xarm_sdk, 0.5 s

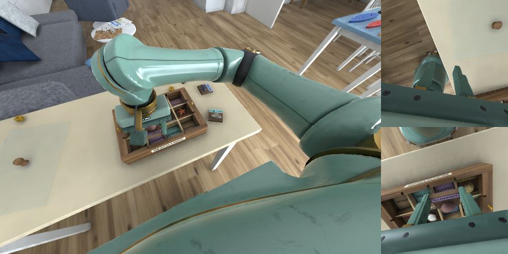R 387 7 894, -1 7 -100, 2 100 7, 55. L 320 422 977, 0 -1 -100, 84 -54 0, 36. Base. Camera 184 -26 1230, 46 -20 -86, -40 -92 0
right.set_servo_cartesian([386.5, 6.7, 894.3, 176.2, -0.9, 179.1])
right.set_gripper_position(425)
left.set_servo_cartesian([320.1, 422.3, 977.1, 179.9, 0.3, 57.5])
left.set_gripper_position(275)
base.move(0.0, 0.0, 0.0)

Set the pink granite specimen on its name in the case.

right.set_servo_cartesian([387.4, 7.9, 890.8, 176.7, 0.5, 178.6])
right.set_gripper_position(349)
left.set_servo_cartesian([320.2, 422.2, 977.1, 179.8, 0.3, 57.5])
base.move(-0.1, 0.0, 0.0)
